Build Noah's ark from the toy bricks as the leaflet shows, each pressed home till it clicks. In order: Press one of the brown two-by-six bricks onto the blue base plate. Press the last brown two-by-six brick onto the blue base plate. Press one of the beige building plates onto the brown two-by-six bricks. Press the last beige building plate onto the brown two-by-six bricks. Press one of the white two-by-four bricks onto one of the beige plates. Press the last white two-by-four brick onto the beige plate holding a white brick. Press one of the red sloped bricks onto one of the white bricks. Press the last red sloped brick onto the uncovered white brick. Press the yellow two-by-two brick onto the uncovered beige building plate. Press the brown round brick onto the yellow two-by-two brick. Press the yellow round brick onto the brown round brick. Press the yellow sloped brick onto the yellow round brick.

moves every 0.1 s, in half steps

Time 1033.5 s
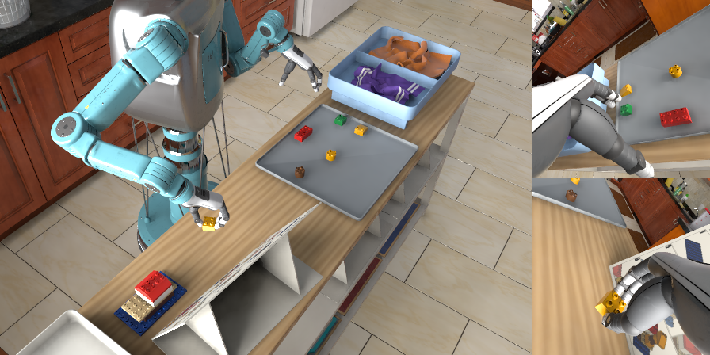C545 R471755464501600501600499506028t516522624i521567624m504563626e389710499 L536741603500600500402500520096t515512623i521394624m504394625e484746646

R416500388500550502500
R415502390500550502500
R413506392500550502500e492494504
R411510392500548502500
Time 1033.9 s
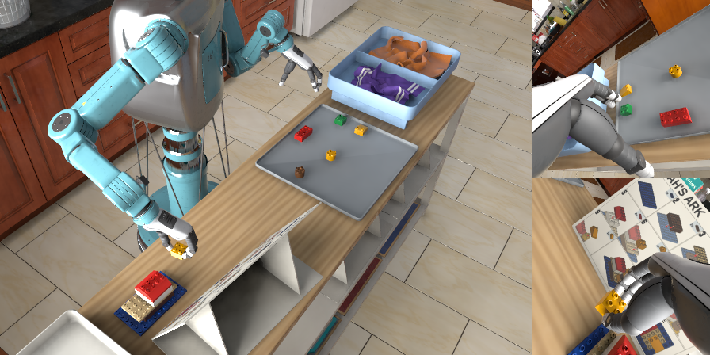C545 R454754441501600501596499472028t516522624i521567624m504563626e386710501 L536740603500600500402500520096t515512623i521394624m504394625e484746646

R409510394498546502500
R411508398500544502500
R422508410500536502500
R432510423500528502500
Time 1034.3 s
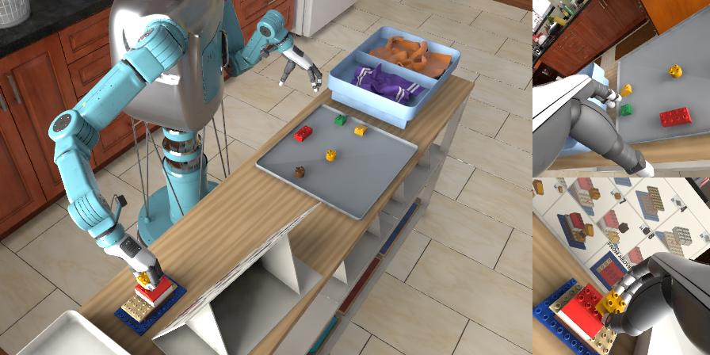C545 R438755421501600500585499447028t516522624i521567624m504563626e388708498 L536740603500600500402500520096t515512623i521394624m504394625e484746646

R449508444500520502500
R464508462500514502500
R479506481500508502500
hold
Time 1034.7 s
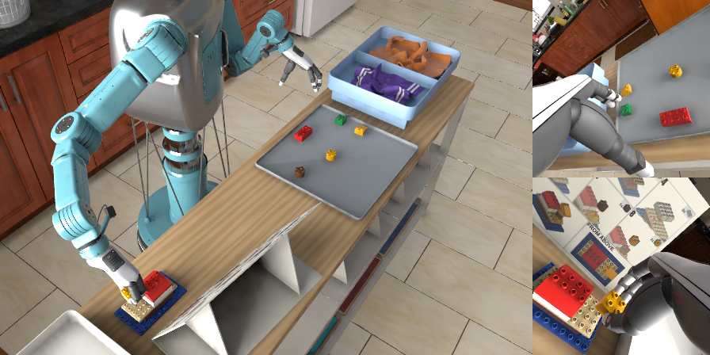C545 R431755414501600500580500440028t516522624i521567624m504563626e391707494 L536741603500600500402500520096t515512623i521394624m504394625e484746646

R498504500
hold
hold
hold
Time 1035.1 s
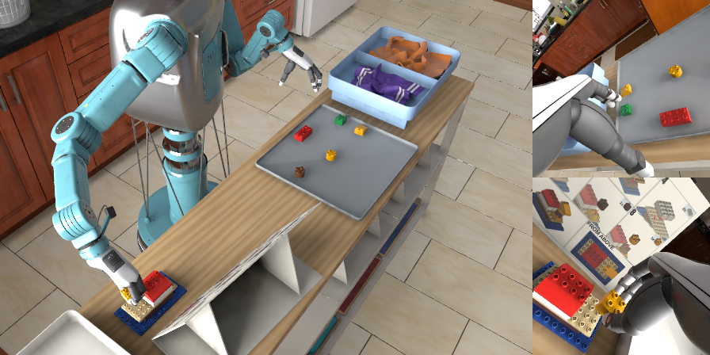C545 R431756414500600500580500440028t516522624i521567624m504563626e391707494 L536741603500600500402500520096t515512623i521394624m504394625e484746646

R500510500500498500500t497510498i500500501m500491496
R502518500498494500500
R504526498498490500500
R502532500498486500500t499509498i500498499
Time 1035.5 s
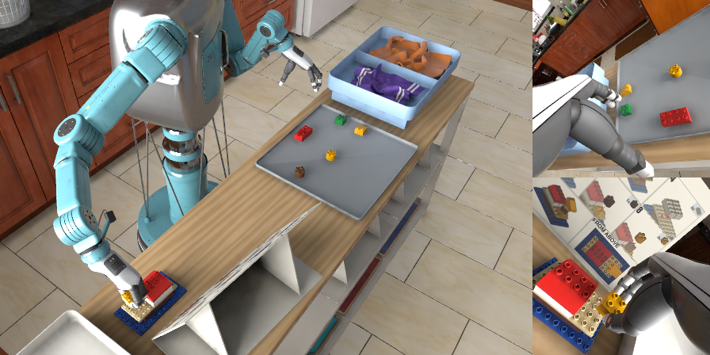C545 R432760414500600499583499444028t514522624i521568625m503563626e392708494 L536741603500600500402500520096t515512623i521394624m504394625e484746646

R502538500498484500500
R500540500496484500500
R502534500498486500500
R500526500498492500500
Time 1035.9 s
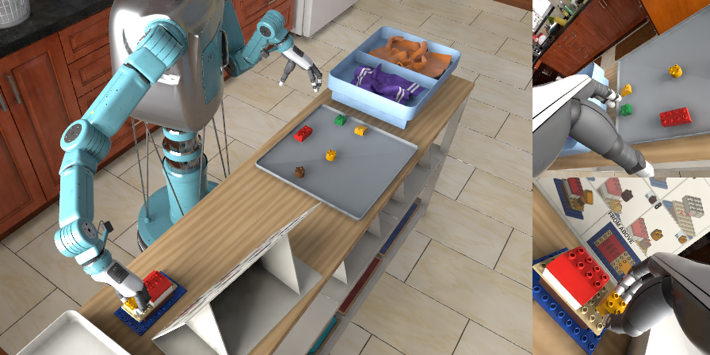C545 R432767413500600497589498454028t514522624i521567624m503562626e396711493 L536741603500600500402500520096t515512623i521394624m504394625e484746646

R500516500500496500500
R500512500
hold
hold
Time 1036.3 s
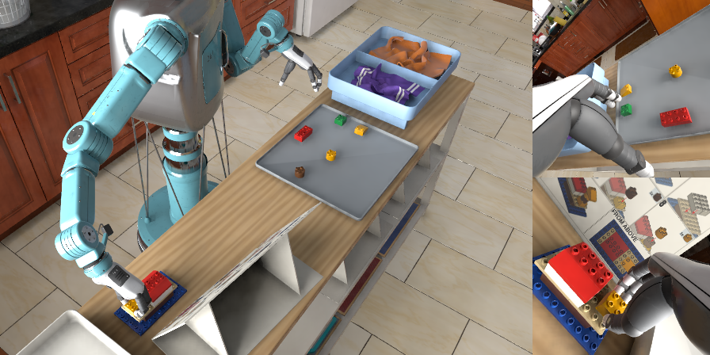C545 R432769413500600497589498454028t514522624i521567624m503562626e398712492 L536740603500600500402500520096t515512623i521394624m504394625e484746646

hold
R498506500t500518496i499495499m501489495
R498508500t501528492i499489497m501486494
R500512502t501529491i499488496m501485493
R500516502t501530490i500487496m501483493
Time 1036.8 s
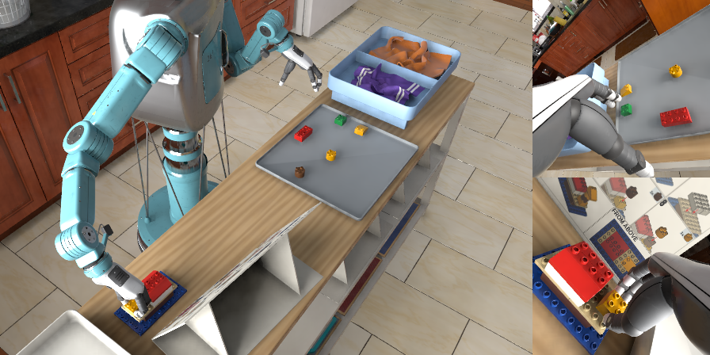C545 R432769413500600497589498454026t515523624i520565624m503562626e398712492 L536740603500600500402500520096t515512623i521394624m504394625e484746646

R500518502
R498520502
R498524502
R498526502t504531490i500487496m502487495
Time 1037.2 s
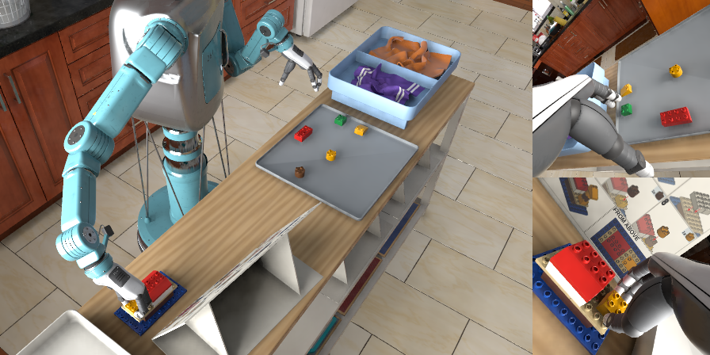C545 R432770413500600497589498455025t514522624i521565624m503561625e398712492 L536740604500600500402500520096t515512623i521394624m504394625e484746646

hold
hold
R498516502t501516497i499494498m500493498
R498508502t499500500i499500500m499500500
R500504502t499499500i500501500m499501500
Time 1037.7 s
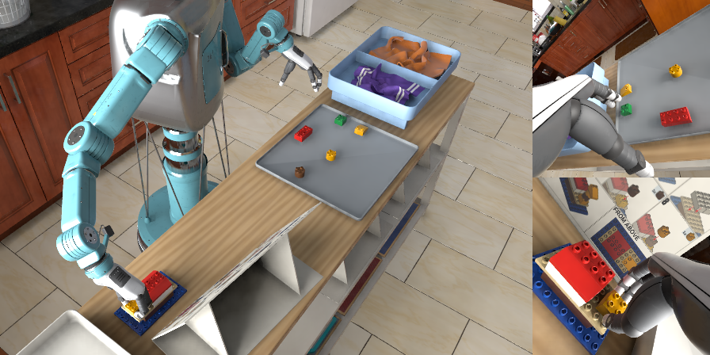C545 R432770413500600497589499455028t515521624i520565624m503562626e398712492 L536741603500600500402500520096t515512623i521394624m504394625e484746647

R500502500t500499500i500502500m500502500
R500500500t500499500i500502500m500502500
Rt500498500i500503500m500503500
R500500500t500493500i500509501m500513500
R500496500t500492500m501516499
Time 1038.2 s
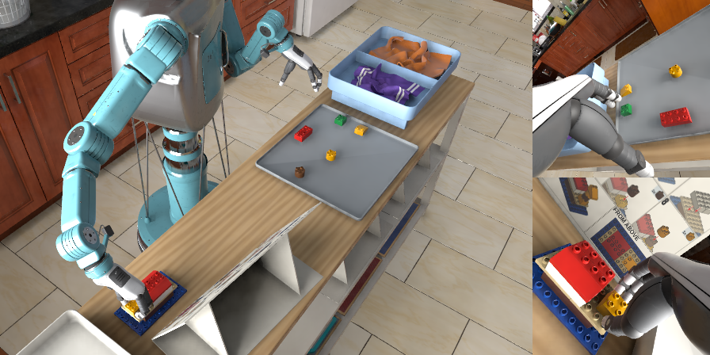C545 R432770413500600497589499454036t515518624i521570624m503567626e398712492 L536740603500600500402500520096t515512623i521394624m504394625e484746646

R500484500t501496500m501511499
R502470502t501501500m501503499e486484501
R506450508500498500500t500504500m501499500e476478505
R517436519500496500500e470478509
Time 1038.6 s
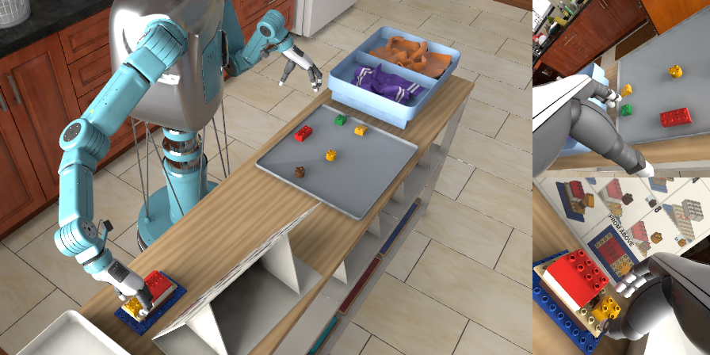C545 R433764414500600497589498455046t515515624i521576625m504578625e395710492 L536740603500600500402500520096t515512623i521394624m504394625e484746646

R542448548500494500500
R566468577500490500500
R579486596502486500500
R583494600502486500500
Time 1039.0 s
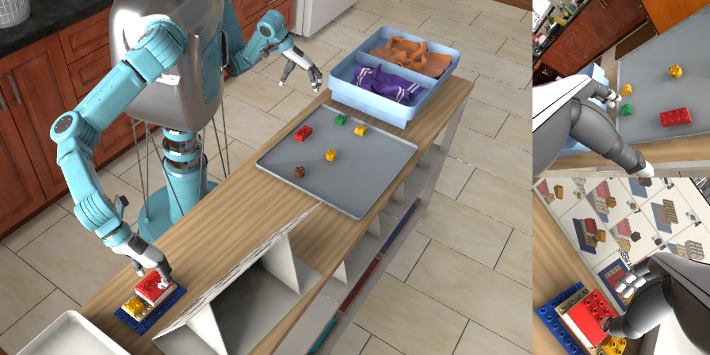C545 R444756428500600497592499461044t515517624i521576625m504577625e388710499 L536740603500600500402500520096t515512623i521394624m504394625e484746646

R585500602502484498500
R585500604502484498500
R585500604502482500500e494504510
R585502602502482500500
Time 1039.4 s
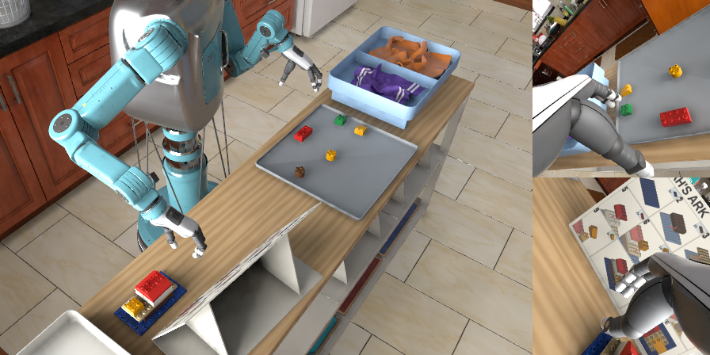C545 R462756450500600497596499472044t515517624i521576625m504577625e386712503 L536740603500600500402500520096t515512623i521394624m504394625e484746646

R583504600502482498500
R583506602502482498500
R583506600502482500500
R585506598502482500500
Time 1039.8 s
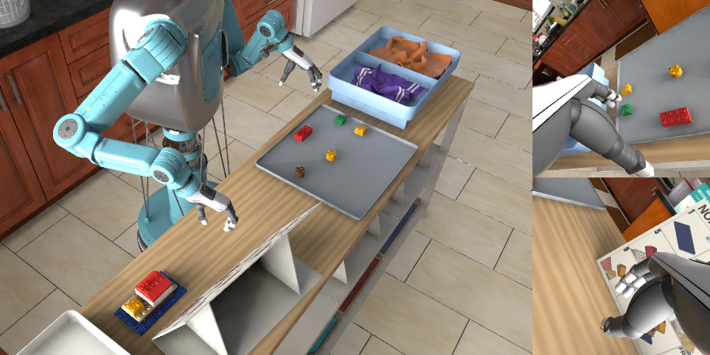C545 R479757471500600498599499484044t515517624i521576625m504577625e389714501 L536740603500600500402500520096t515512623i521394624m504394625e484746647

R585506598502482500500
R583508598502480500500
R583514600502482500500
R583518600502482498500
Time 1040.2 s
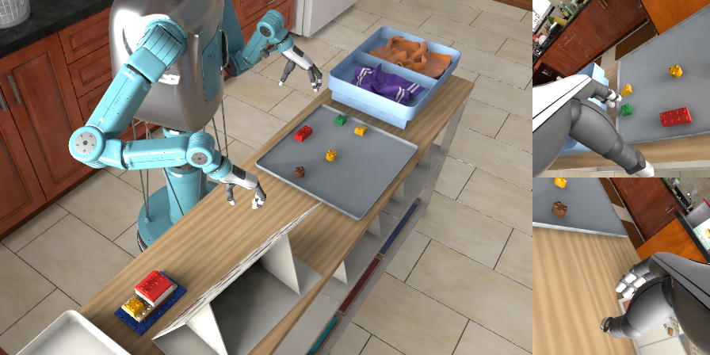C545 R497759492500600499600500497044t515517624i521576625m504577625e401717493 L536740603500600500402500520096t515512623i521394624m504394625e484746647

R583518600502482498500
R581518600502482500500e595542487
R581520598502484500500e601556509
R581522598502484500500e603562527
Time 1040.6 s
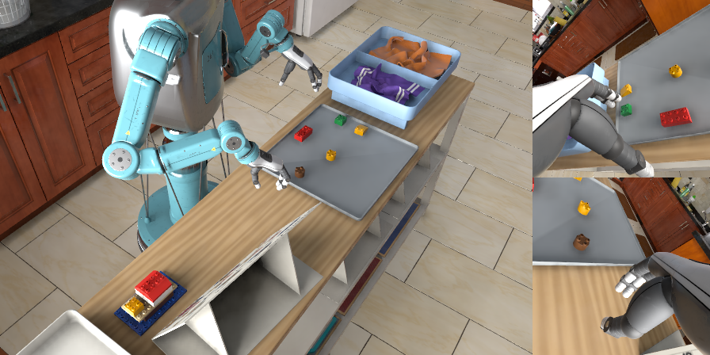C545 R512762510500600499600500508044t515517624i521576625m504577625e421725490 L536740603500600500402500520096t515512623i521394624m504394625e484746647

R583520600502484498500e604562543
R583518598502486498500
R572516589502488500500
R558514575500490500500
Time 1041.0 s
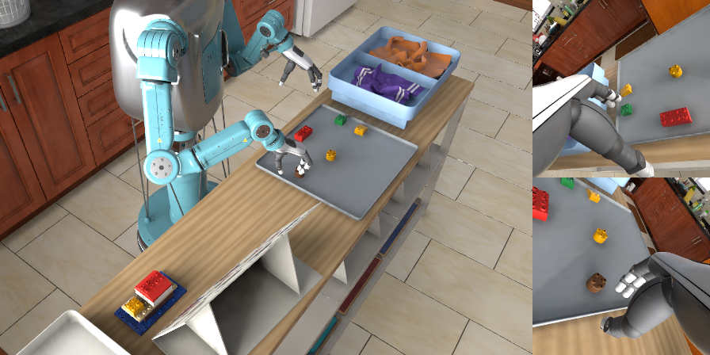C545 R529766530500600500598500518044t515517624i521576625m504577625e442736500 L536741603500600500402500520096t515512623i521394624m504394625e484746646

R541510554500492498500
R528506535
R515502517
hold
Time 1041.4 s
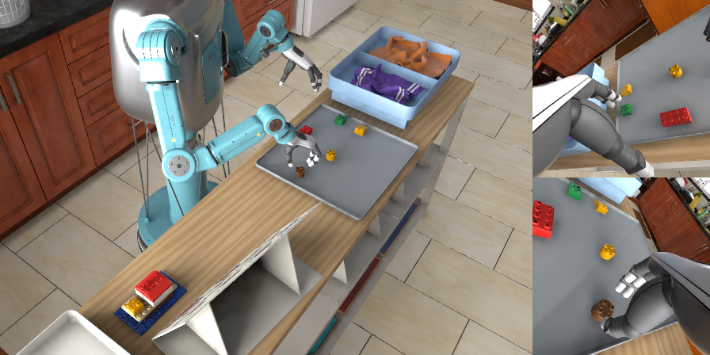C545 R537768541500600500597500523044t515517624i521576625m504577625e450739506 L536740603500600500402500520096t515512623i521394624m504394625e484746646

hold
hold
R498516500
R498530498
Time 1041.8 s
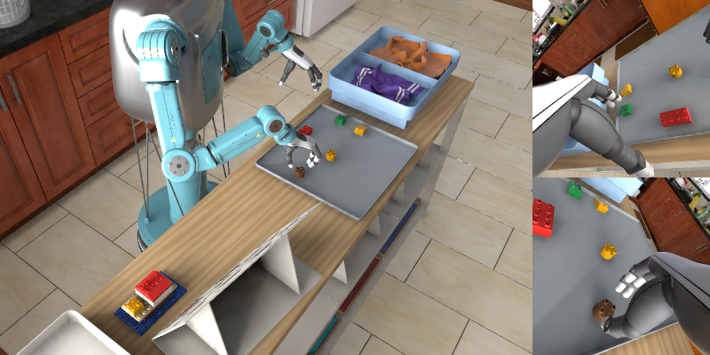C545 R537770541500600500597500523044t515517624i521576625m504577625e450739506 L536741603500600500402500520096t515512623i521394624m504394625e484746646

R498538498
R500536498
R502528500
R502518500
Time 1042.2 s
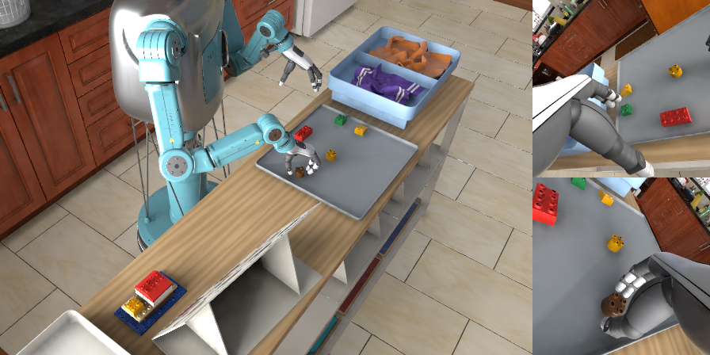C545 R537777540500600500597500523044t515517624i521576625m504577625e447740507 L536741603500600500402500520096t515512623i521394624m504394625e484746646

R502508500
R500504500
hold
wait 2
Rt500504500i501496500m500496500
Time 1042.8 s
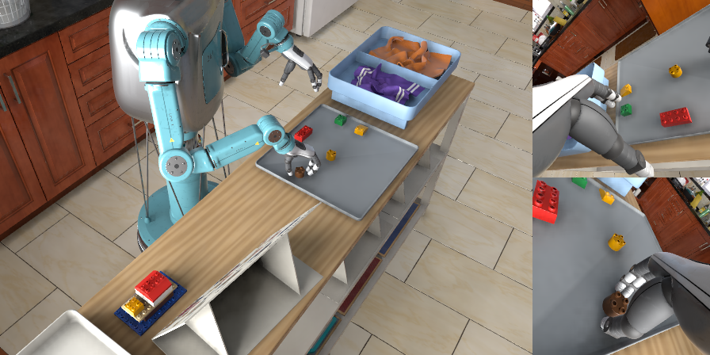C545 R537778540500600500597500523044t515517624i521576625m504577625e447741507 L536741603500600500402500520096t515512623i521394624m504394625e484746646

hold
Rt500504500i500496500m500496500
Rt500504500i500496500m500496500
Ri500496500m500496500
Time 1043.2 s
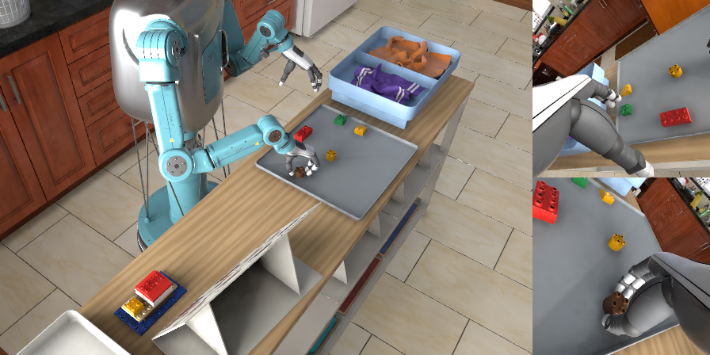C545 R537778540500600500597500523035t515521624i521571625m504572625e447741507 L536741603500600500402500520096t515512623i521394624m504394625e484746646

Rt500503500i500496500m500496500
Rt500503500i500496500m500496500
Rt500504500i500496500m500496500
Rt500499500i500501500m500496500
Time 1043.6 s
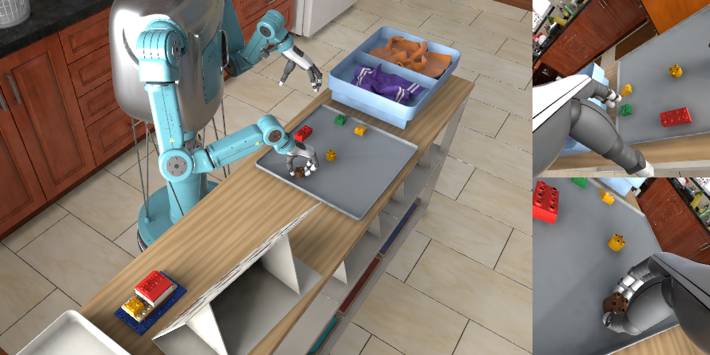C545 R537778540500600500597500523028t515524624i521567625m504567625e447741507 L536741603500600500402500520096t515512623i521394624m504394625e484746646

Ri500501500m500496500
Rt500501500i500499500m500501500
Rt501507499i500495499m500501500
Rt501509499
Rt500505499i500497499m500499499
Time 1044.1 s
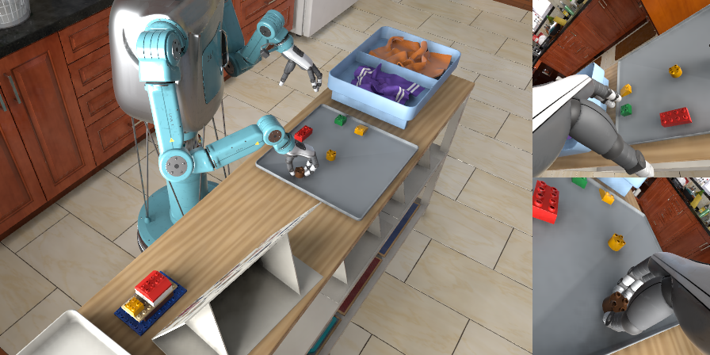C545 R537778540500600500597500523027t515525624i521567625m504567625e447741507 L536741603500600500402500520096t515512623i521394624m504394625e484746646

Rt500505499i499496499
R500498500t500506499i499495499m500498499
R500490500t501507499
R500478498i500494499
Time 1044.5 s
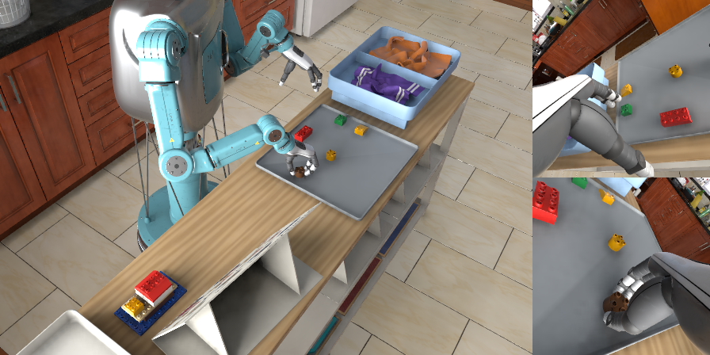C545 R537777540500600500597500523026t515525624i521567625m504566625e447741507 L536741603500600500402500520096t515512623i521394624m504394625e484746646

R498460494m500498500
R491444484
R466446460t500508499
R441458431t501509498
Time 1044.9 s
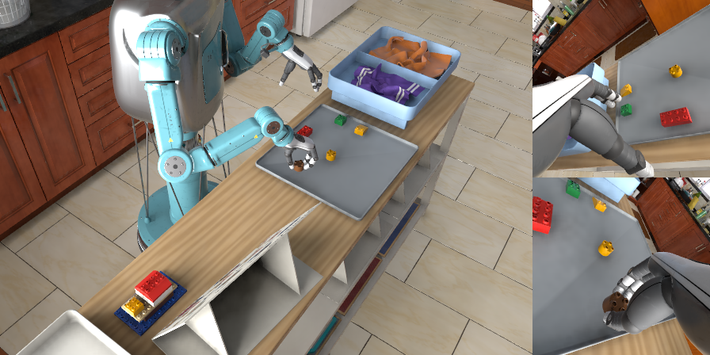C545 R534767536501600500597499523026t515525624i521566625m504566625e446738502 L536741603500600500402500520096t515512623i521394624m504394625e484746647

R422472414500502502500i500494498m500498499
R417478406500504502500t501510497i499493498m500497499e399442439
R419482404500510500500
R419484402500516500500
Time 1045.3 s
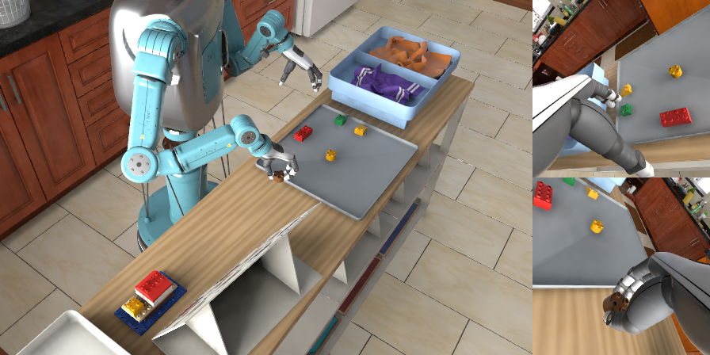C545 R517762517501600500598499519025t515526624i521566625m504566625e426726490 L536741603500600500402500520096t515512623i521394624m504394625e484746647

R419484400500520502500e395438483
R417484400500522502500e398456509
R415486398500524502500e401472531
R413488398500526500500
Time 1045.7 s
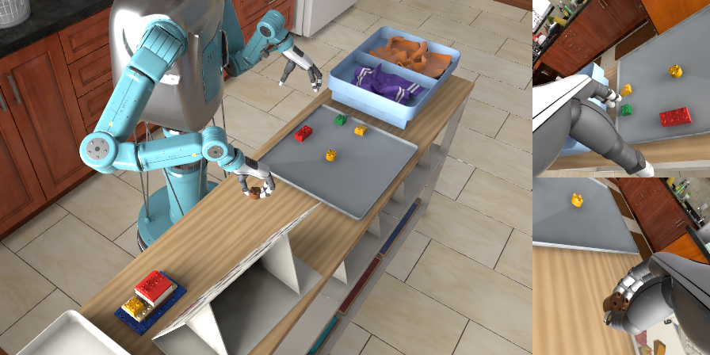C545 R500758497501600501600499504025t515526624i521566625m504566625e404716490 L536741603500600500402500520096t515512623i521394624m504394625e484746647

R413490398498526502500
R415492398498528502500
R417492398498528502500
R415494396500528502500
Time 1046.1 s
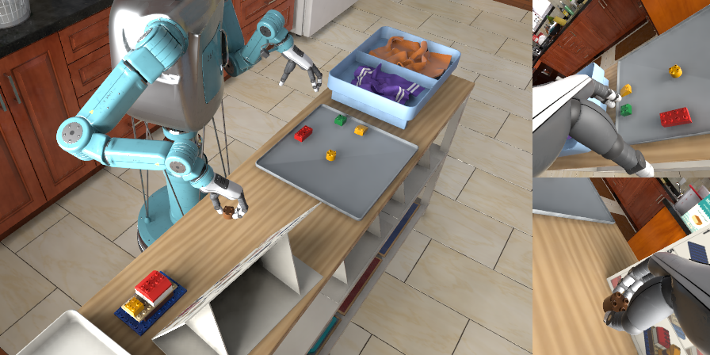C545 R483756475501600500599499485025t515526624i521566625m504566625e390713499 L536741603500600500402500520096t515512623i521394624m504394625e484746647

R413498396500528502500
R413500396500528500500
R413500396498528500500
R413500396498526502500
